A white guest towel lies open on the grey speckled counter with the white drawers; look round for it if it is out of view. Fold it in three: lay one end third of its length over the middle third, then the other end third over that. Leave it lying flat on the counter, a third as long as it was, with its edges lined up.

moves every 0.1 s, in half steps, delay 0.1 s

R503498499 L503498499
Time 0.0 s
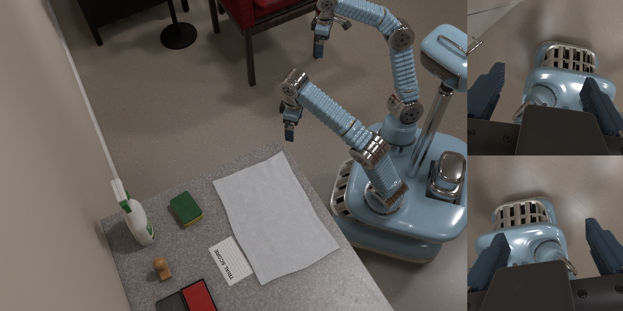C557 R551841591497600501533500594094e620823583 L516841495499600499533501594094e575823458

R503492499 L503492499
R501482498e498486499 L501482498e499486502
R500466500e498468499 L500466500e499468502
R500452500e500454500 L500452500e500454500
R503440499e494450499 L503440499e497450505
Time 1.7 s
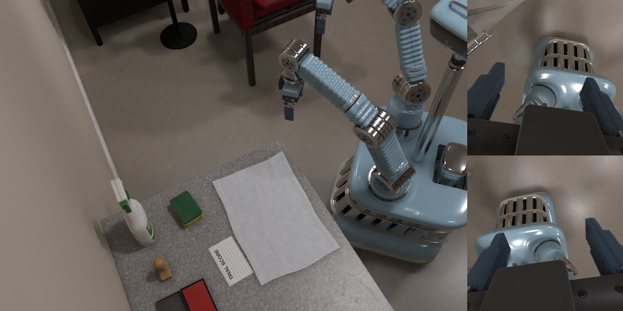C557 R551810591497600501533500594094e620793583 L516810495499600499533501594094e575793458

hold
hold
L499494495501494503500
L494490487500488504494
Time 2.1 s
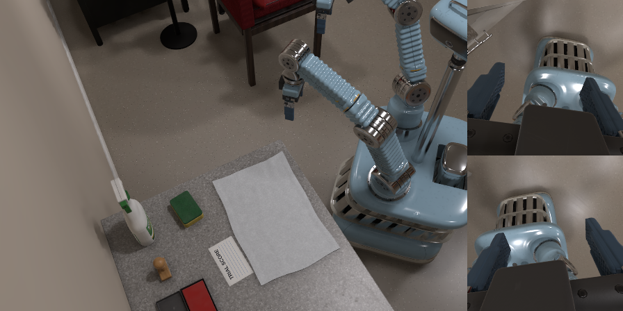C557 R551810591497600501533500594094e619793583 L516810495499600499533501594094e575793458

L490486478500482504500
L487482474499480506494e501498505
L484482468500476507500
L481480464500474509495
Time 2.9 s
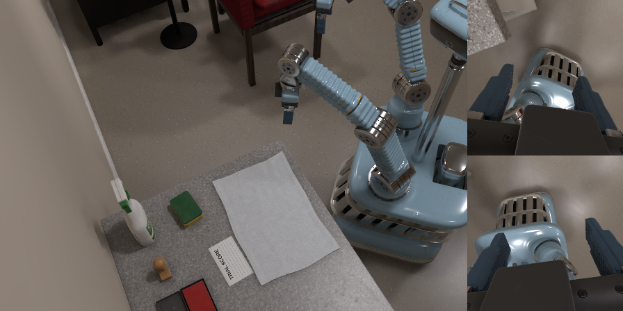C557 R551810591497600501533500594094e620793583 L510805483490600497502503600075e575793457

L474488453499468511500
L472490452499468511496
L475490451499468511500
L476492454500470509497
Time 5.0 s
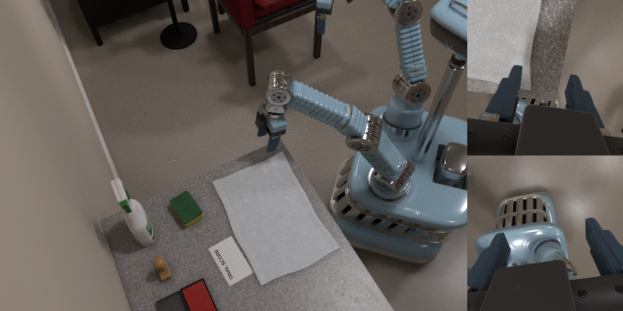C557 R551810591497600501533500594094e620793583 L492804455481598490458501591051e567796456

L466510451
L469512454
L469514457500500500495
L473516462
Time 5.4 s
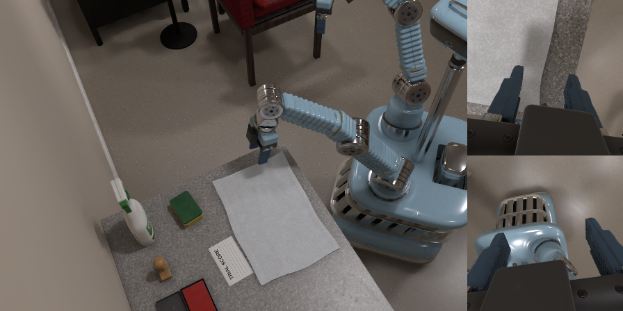C557 R551810591497600501533500594094e620793583 L485807445480598490459501591047e557802455

L475518467
L479516472
L482516478499502502497
L488514481
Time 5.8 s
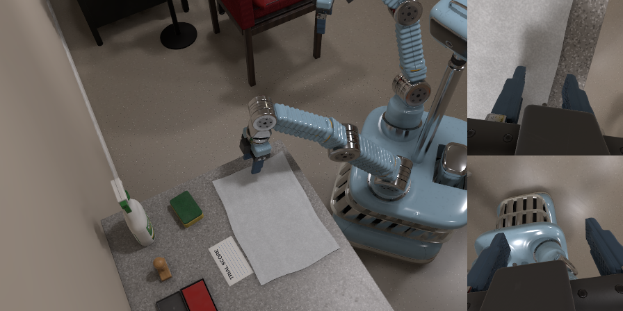C557 R551810591497600501533500594094e620793583 L480810439481598490459501591043e552805454

L494512487
hold
L499502497
hold
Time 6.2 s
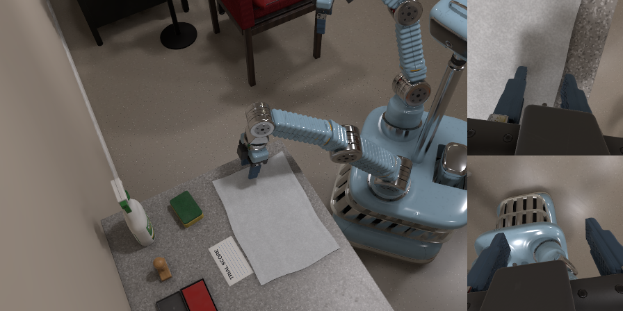C557 R551810591497600501533500594094e620793583 L479813437480597490459501591044e553805452

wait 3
L503494502
L503492502
hold
hold
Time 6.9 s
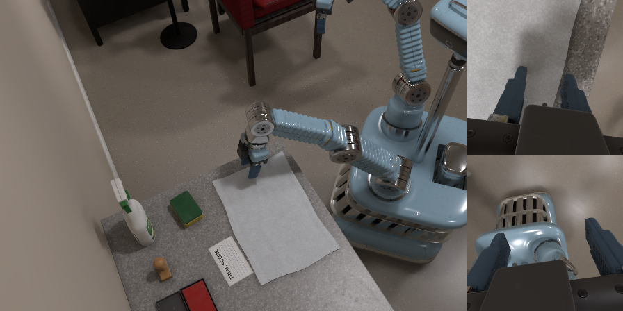C557 R551810591497600501533500594094e620793583 L479812437480597490459501591044e552805453

hold
L504500500
L504502500
L504506500
L502508501
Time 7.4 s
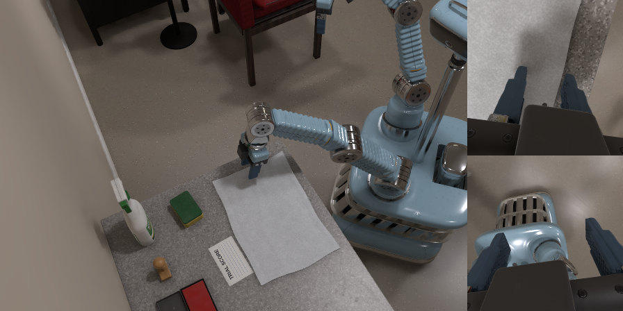C557 R551810591497600501533500594094e620793583 L479813437480597490459501591044e554804452

L503512499
L503514499
L504512498
L503512499500500500500
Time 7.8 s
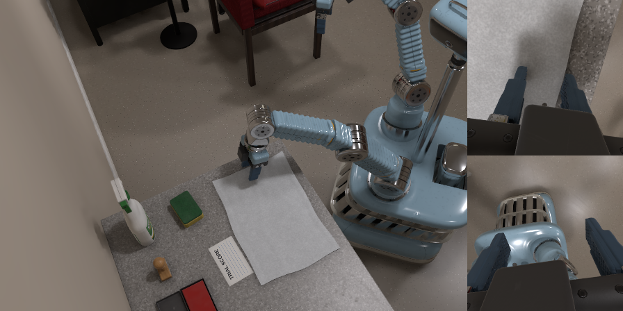C557 R551810591497600501533500594094e620793583 L479816437480597490459501591044e558802451

L503508499e507494504
L503504499
hold
hold
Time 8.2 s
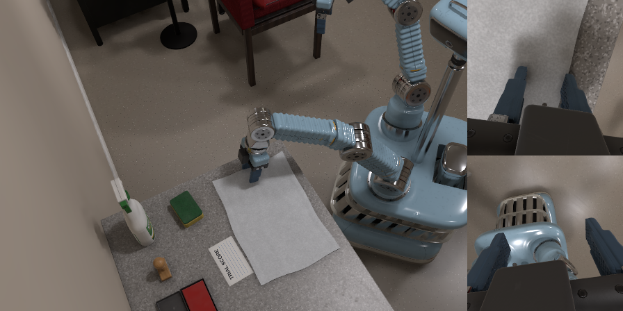C557 R551810591497600501533500594094e620793583 L479818437480598490459501591044e560801451

hold
L502502501
L502504501
hold
hold
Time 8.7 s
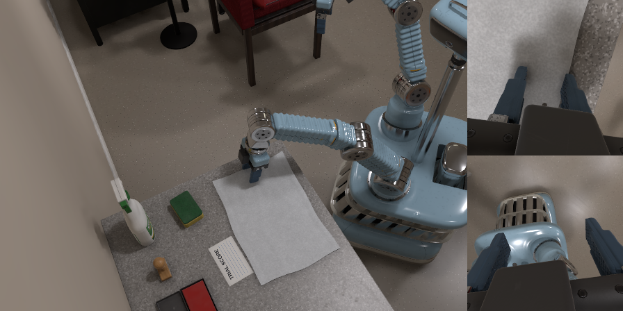C557 R551810591497600501533500594094e620793583 L479818437480597490459501591044e561800451

hold
L501502498500500500496
L502502497500500500492
L503500495
L503500495500500500496
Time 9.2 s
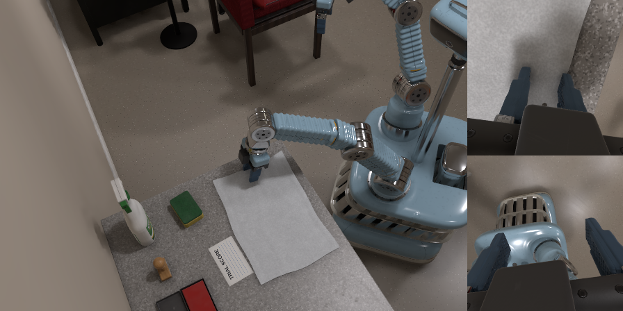C557 R551810591497600501533500594094e620793583 L479818437480597490459501591036e561800451

L504502493
L506502494500500500496
L506502494
L504502493500500500496
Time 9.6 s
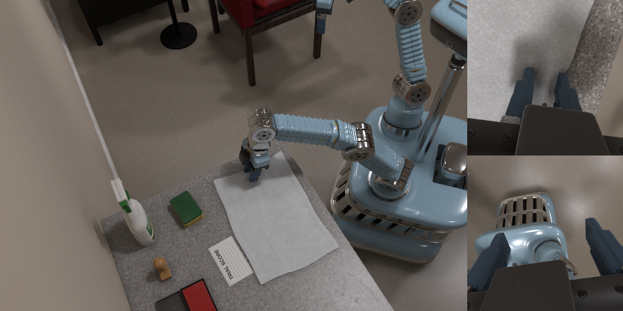C557 R551810591497600501533500594094e620793583 L480818436480597490459501591028e561800450

L504502493
L504502493500500500496
L504502493
L504502493500500500496
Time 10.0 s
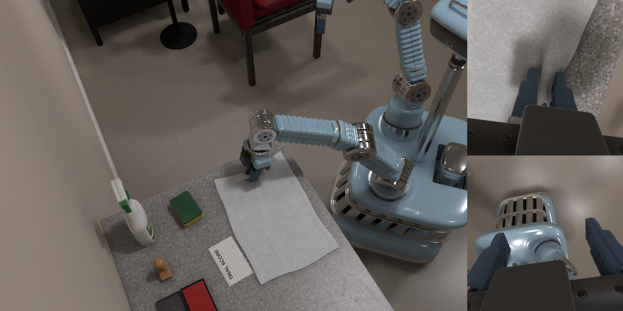C557 R551810591497600501533500594094e620793583 L480818435480597490460501591020e562800450

hold
L503502495500498500497
L502502492
L502502492500500500496
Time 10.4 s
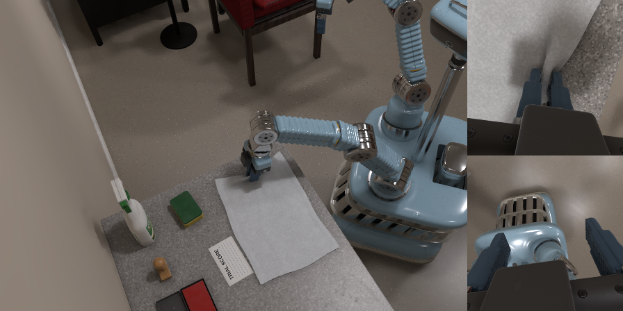C557 R551810591497600501533500594094e619793583 L481818434480597490459501591013e562800449

L503502490
L504502493
hold
hold
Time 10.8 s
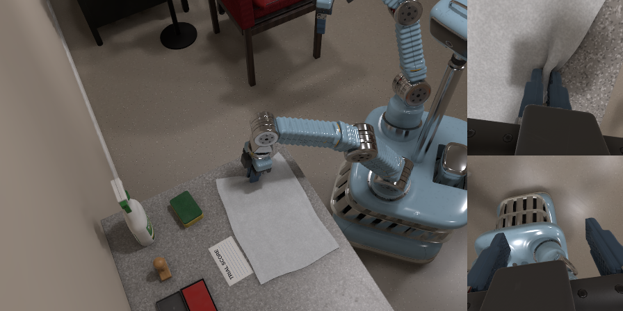C557 R551810591497600501533500594094e619793583 L481818433480597491460500591010e563800449

L502502497498500499497
hold
L501502498500498500497
hold
L501502498500500500495
hold
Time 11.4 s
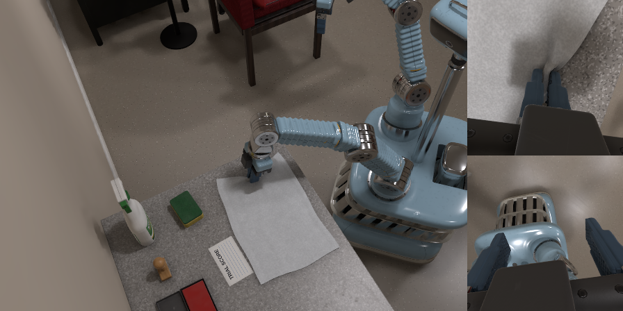C557 R551810591497600501533500594094e619793583 L481818433480597490459501591008e563799449

hold
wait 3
L501494498508500502500
L504484498517500507500
L505476496524500511500
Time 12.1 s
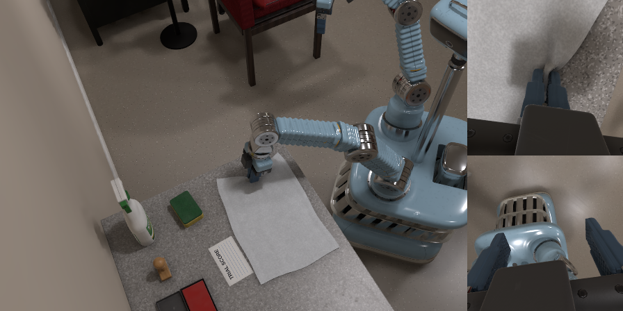C557 R551810591497600501533500594094e619793583 L481818433480598491459500591008e563800449

L506472494525500512500
L504472493528500511500
L503474490532500513500
L504476489535500515500
